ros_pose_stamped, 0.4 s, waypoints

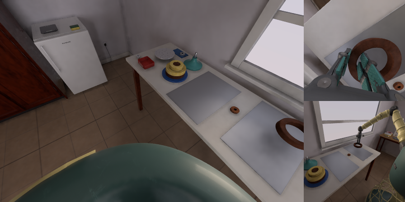R 641 -527 96, 0 0 -100, -20 98 0, 29. Camera 118 33 602, 55 28 -79, 46 -89 0
pose: {position: {x: 0.6406, y: -0.5271, z: 0.0964}, orientation: {x: -0.101, y: 0.995, z: 0.001, w: 0.001}}
gripper: {position: 0.0288}

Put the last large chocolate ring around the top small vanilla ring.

pose: {position: {x: 0.6592, y: -0.4700, z: 0.1574}, orientation: {x: -0.102, y: 0.995, z: -0.002, w: 0.000}}
gripper: {position: 0.0000}
